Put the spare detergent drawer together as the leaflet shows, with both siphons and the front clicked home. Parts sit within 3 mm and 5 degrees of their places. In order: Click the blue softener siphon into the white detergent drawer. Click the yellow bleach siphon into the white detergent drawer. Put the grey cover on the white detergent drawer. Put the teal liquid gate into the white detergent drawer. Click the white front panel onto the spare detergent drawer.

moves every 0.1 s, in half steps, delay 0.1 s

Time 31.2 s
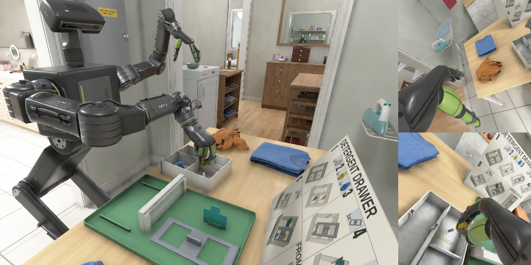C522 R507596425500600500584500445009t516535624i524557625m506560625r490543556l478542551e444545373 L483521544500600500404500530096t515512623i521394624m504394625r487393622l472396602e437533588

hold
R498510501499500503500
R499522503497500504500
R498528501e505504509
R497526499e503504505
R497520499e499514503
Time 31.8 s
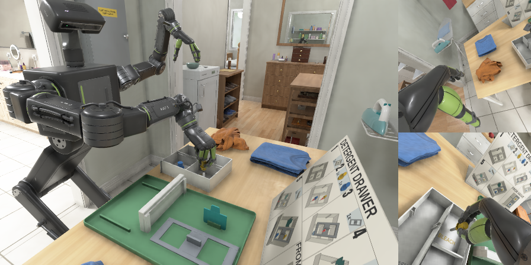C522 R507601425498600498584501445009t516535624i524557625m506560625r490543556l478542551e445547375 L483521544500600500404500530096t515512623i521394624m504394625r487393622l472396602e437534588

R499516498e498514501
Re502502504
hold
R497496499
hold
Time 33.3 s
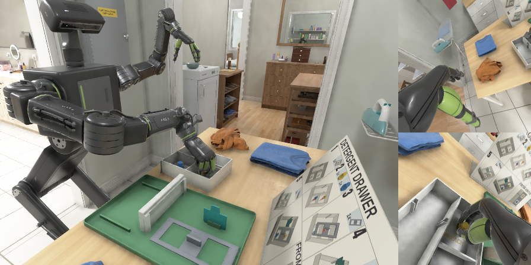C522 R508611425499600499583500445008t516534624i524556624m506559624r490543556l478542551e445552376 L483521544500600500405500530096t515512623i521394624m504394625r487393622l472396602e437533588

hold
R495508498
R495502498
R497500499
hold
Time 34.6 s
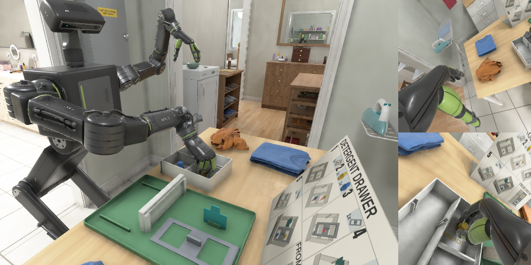C522 R508608425498600499584501445017t515530625i524561625m506564625r490543556l478541551e445551375 L483521544500600500404500530096t515512623i521394624m504394625r487393622l472396602e437533588

R495448473500480500500t500497499m500503500r500498507l500499504
R494452458502472499500r500500504e472466447
R493462447502466499500t500501500m500499500r500499506l500499505
R492470441500462500500t500505500i500499500m500498500r500500503l501499503
R494476440500462500500t500503500i500497500m500497500r500499503l501499503
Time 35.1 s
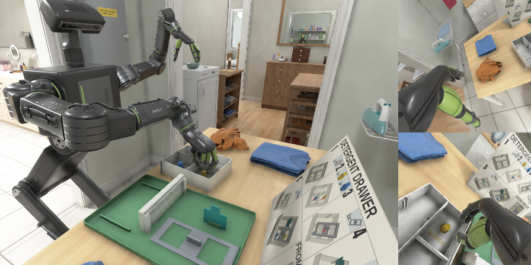C522 R506597416499600498594501467027t515526624i524568625m506568625r490540564l478539558e436544360 L483521544500600500405500530096t515512623i521394624m504394625r487393622l472396602e437533588

R493478443503464501500i500499500m500498500r500500501
R494482445502464499500i500498500
R494484445500462500500t500503500i499500500m500499500
R494484445500462500500t500498500i500501500m501500500
R495484446502462499500t500503499i500499500m500498499r500500499
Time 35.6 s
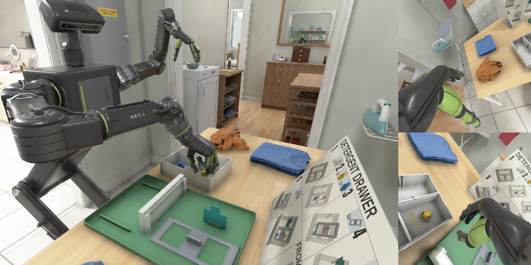C522 R505593401499600498600501502021t515530624i523566625m506566625r490540566l479539560e423543348 L483521544500600500404500530096t515512623i521394624m504394625r487393622l472396602e437534588

R493488447502464499500t500499500i500499500m501500500r501500500
R493490447500464500500m500500501r501500500
R495490446500462500500m500501501r500500501e472496481
R495490446500462500500r499500500
R493492447500462500500
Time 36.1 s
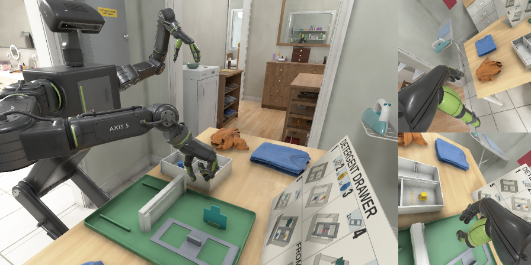C522 R504589385500600499592501539021t515529624i523565625m506566626r490540566l479539560e414543342 L483521544500600500404500530096t515512623i521394624m504394625r487393622l472396602e437533588

R492494446500462500500
R494494445500462500500
R493496443500462500500
R493498443500462500500
R492500441500462500500
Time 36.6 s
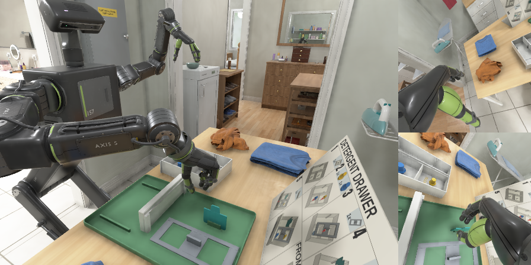C522 R502589372500600499575501566021t515529624i523565625m506566626r490540566l479539560e413546341 L483521544500600500404500530096t515512623i521394624m504394625r487393622l472396602e436534588

R493502438500462500500
R494510440500466500500
R495516446500470500500
R495520464500476500500
R496520479500484500500
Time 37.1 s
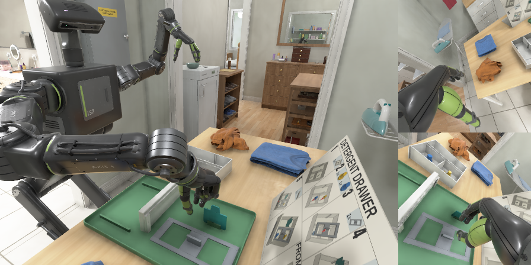C522 R501592356500600500551500586021t515529624i523565625m506566626r490540566l479539560e419548345 L483521544500600500404500530096t515512623i521394624m504394625r487393622l472396602e436534588

R497512490498492501500
hold
hold
hold
R498518496
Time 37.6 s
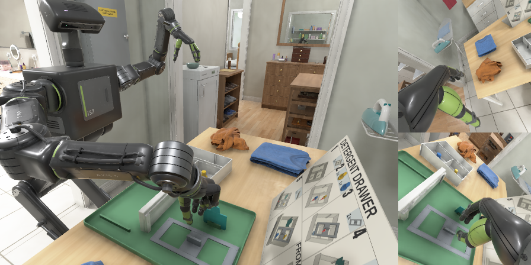C522 R500594355500600500546501589021t515529624i523565625m506566626r490540566l479539560e420549346 L483521544500600500405500530096t515512623i521394624m504394625r487393622l472396602e436534588

R498540496
R497556499502500499500e501518502
R497562499e497522504
R497556499
R498546501
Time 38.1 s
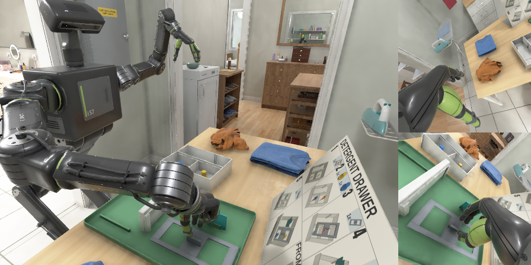C522 R500608355500600500546500589021t515529624i523565625m506566626r490540566l479539560e420555347 L483521544500600500404500530096t515512623i521394624m504394625r487393622l472396602e437534588

R498532501
R498520501
hold
hold
Rt500503501i500497501m500494500
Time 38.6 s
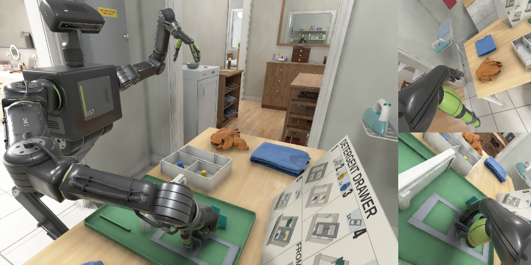C522 R500614355500600500546500589021t515529624i523565625m506566626r490540566l479539560e421557348 L483521544500600500405500530096t515512623i521394624m504394625r487393622l472396602e436534588

hold
Rt500504500i500496500m500494499
R497498499t500506500i500493500m500494500
Rm500495500
Rt500505500i500494500m500495500
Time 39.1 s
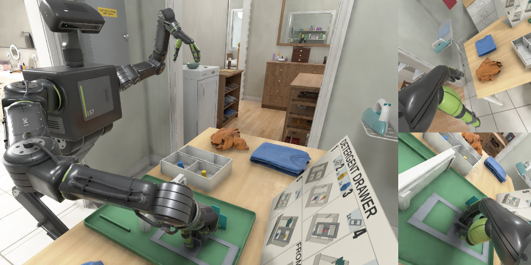C522 R500613355500600500546500589009t515534625i524559626m506557626r490540566l479539560e421557348 L483521544500600500404500530096t515512623i521394624m504394625r487393622l472396602e436534588

Rt500505500i500493500m500494500
Rt500502499m500499499
Rt500505498i499497498m500498498r500500499l500500499
Rt501510496i499497497m499496497r500500497l501500497
hold
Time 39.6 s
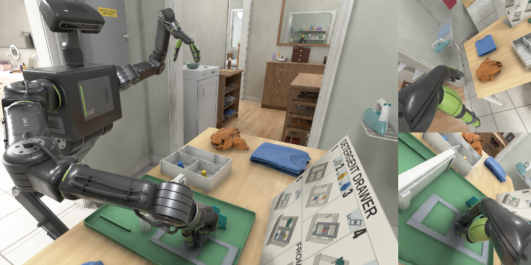C522 R500613355500600500546500589003t515536625i524553626m507554625r490540566l479539559e421557348 L483521544500600500404500530096t515512623i521394624m504394625r487393622l472396602e436534588

Rt501510497i499496498r500500497l501501497
Rr500500497l501500497
hold
Rr500500497l500500498
R497496499
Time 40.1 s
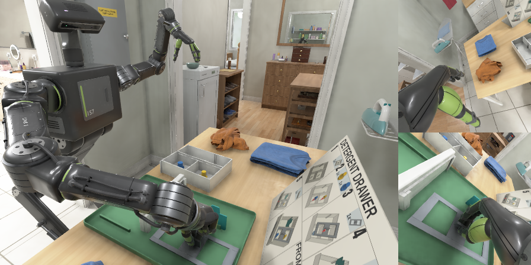C522 R500614355500600500546500589002t515538624i524555625m506554625r490540561l479539555e421557348 L483521544500600500405500530096t515512623i521394624m504394625r487393622l472396602e436534588

R499486498r500501497l500501498
R499470498
R497448499
R496428505m500495498r500501498l500501499
R497416524499500498500
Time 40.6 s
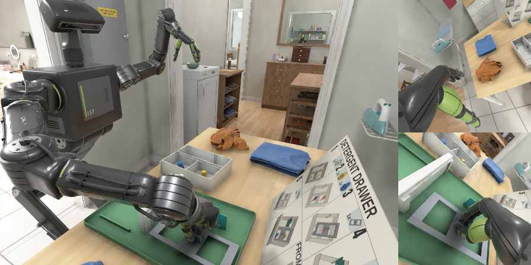C522 R500606354500600500546500589002t515538624i524555625m506555625r490541558l479540552e420553346 L483521544500600500405500530096t515512623i521394624m504394625r487393622l472396602e436534588

R495418550497502499500e490464485
R491438579r500501499l500501499e486468487
R490460598498504501500
R490474607496504502500
R492480610496504500500
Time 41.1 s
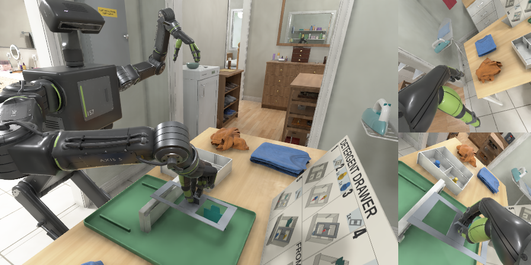C522 R499589373500600498548502587002t515538624i524555625m506554625r490542556l478542551e417546344 L483521544500600500404500530096t515512623i521394624m504394625r487393622l472396602e437534588

R490486611497504499500
R488490612497504499500e521486514
R488496612496506500500e529482521
R490500611e534488527
R490504611498504501500e540490533
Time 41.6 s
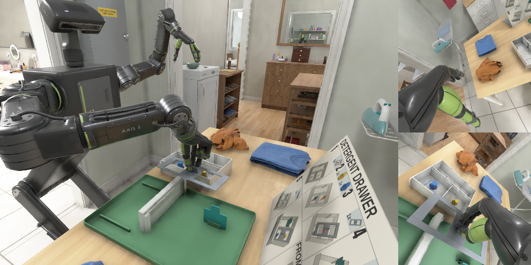C522 R498587404499600493552506585002t515538624i524555625m506554625r490542556l478542551e424543349 L483521544500600500405500530096t515512623i521394624m504394625r487393622l472396602e437533588

R489510609497504499500
R489518596497504499500
R491522579497504499500
R495526550
R497524524
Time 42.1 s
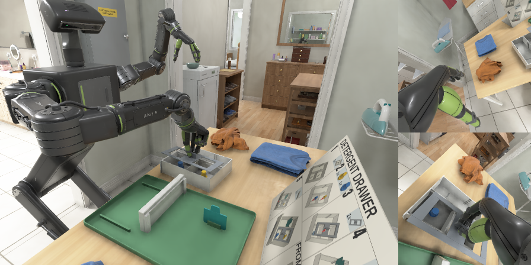C522 R496593431499599490555509583002t515538624i524554625m506554625r490542556l478542551e434543358 L483521544500600500404500530096t515512623i521394624m504394625r487393622l472396602e437533588

R497514506
hold
hold
hold
R500506500500498496500
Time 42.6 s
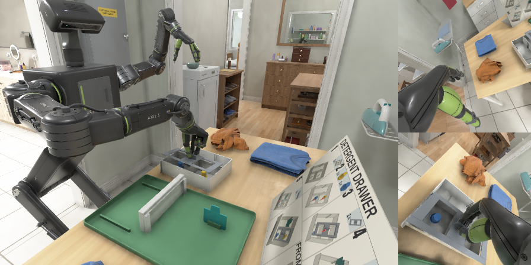C522 R496595432499600490555509583002t515538624i524554625m506554625r490542556l478542551e434544359 L483521544500600500405500530096t515512623i521394624m504394625r487393622l472396602e437533588

R499516503497496490500
R498516501
R497510499
R497508499
R498506501
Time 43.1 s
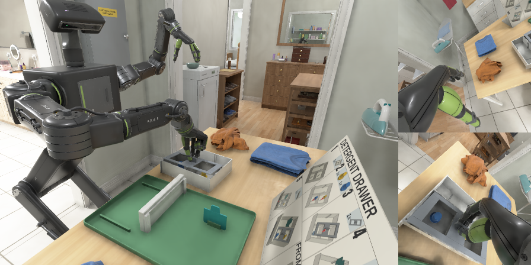C522 R496599432503599489554507584002t515538624i524554625m506554625r490542556l478542551e434546359 L483521544500600500404500530096t515512623i521394624m504394625r487393622l472396602e437533588

R497502508
R496500513
R496502509503500501500
R498502501504500503500
R499504498505500504500
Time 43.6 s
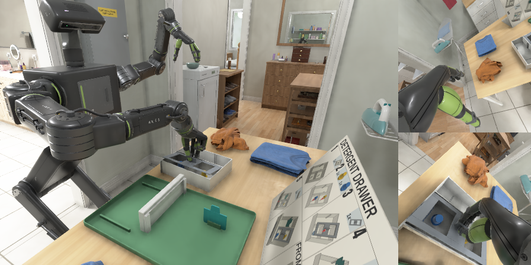C522 R496600434502599490554507584002t515537624i523554625m506554625r490542556l478542551e435547360 L483521544500600500405500530096t515512623i521394624m504394625r487393622l472396602e437533588

R499504498505500504500
R499504498504500500500
R496502497507500496500e489506488
R495502496510500493500e485508483
R495504496510500493500
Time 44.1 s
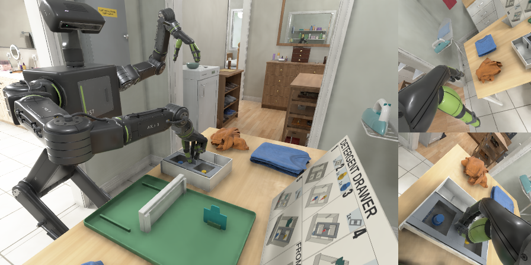C522 R496602434503600496554502584002t515537624i523554625m506554625r490542556l478542551e433549358 L483521544500600500404500530096t515512623i521394624m504394625r487393622l472396602e437533588

R497504495
R498504496
R498500496
R498498496
hold
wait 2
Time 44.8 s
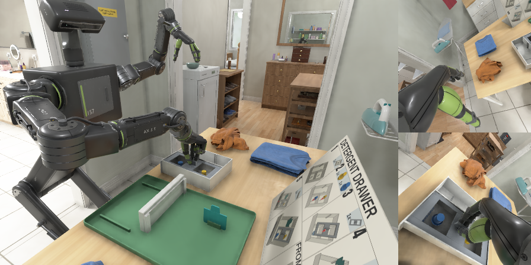C522 R496602433505600498554499584002t515537624i524554625m506554625r490542556l478542551e432550357 L483521544500600500405500530096t515512623i521394624m504394625r487393622l472396602e436533588

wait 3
Rt501505498i500498499m500498499
R498496496t499500500i500499500m500499500
Rt500498500i500502500m500502500
R497492499t500496500i500504500m500504500
R497480499t500491500i500510500m500511500r500499502l500499501
R500468496t500498500i500504500m500504500r500498503
R506458477t500496500i500506500m500507500r500499506l501498505
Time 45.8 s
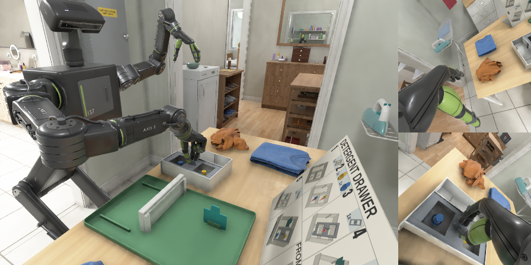C522 R496599433505600498554499584017t515530624i524562625m506562625r490541558l478541552e432549356 L483521544500600500405500530096t515512623i521394624m504394625r487393622l472396602e436533588

R514454452501498502500m500503500r500499504l501499503
R521460424l501499506
R525468406501496502500r500500502
R528474398501494502500r500500502e485492483
R531478396501494502500r500500502l500500502e490492489
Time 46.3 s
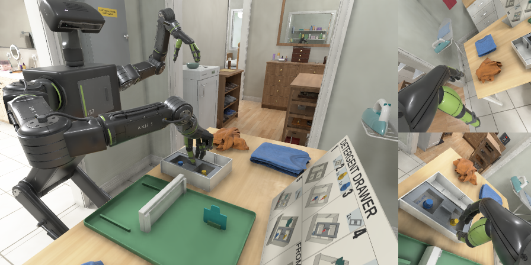C522 R502589412504600499551499586021t515529624i524565625m506565625r490540563l479539558e427546351 L483521544500600500405500530096t515512623i521394624m504394625r487393622l472396602e437534588

R532482393499496503500r500500502e495496496
R531486396499496503500r500500502e504496503
R531494396499496503500
R531498396501496502500
R527506405501496502500
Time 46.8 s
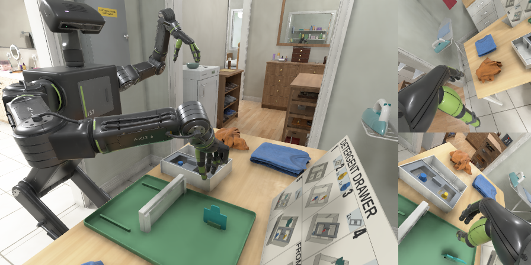C522 R511587384501600500548499588022t515528624i524565625m506565625r490540565l479539560e428546352 L483521544500600500404500530096t515512623i521394624m504394625r487393622l472396602e437534588

R523516418499496503500
R515524442
R508526467
R502516486
R499504494
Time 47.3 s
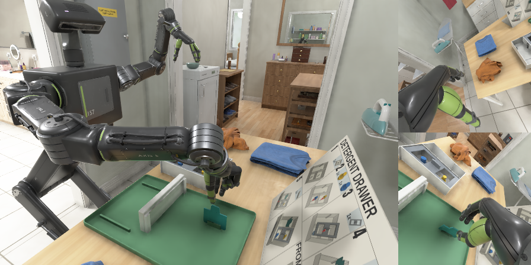C522 R515592370500600500546500589022t515528624i524565625m506565625r490540565l479539560e433547358 L483521544500600500405500530096t515512623i521394624m504394625r487393622l472396602e437534588

hold
R497498499
R498500501
R497514499
R497530499
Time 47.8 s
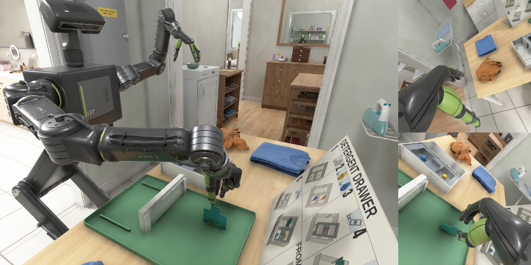C522 R515595370500600500546500589022t515528624i524565625m506565625r490540565l479539560e433548358 L483521544500600500404500530096t515512623i521394624m504394625r487393622l472396602e437534588

R497536499
R499534498
R496526497
R496516497
R497506499
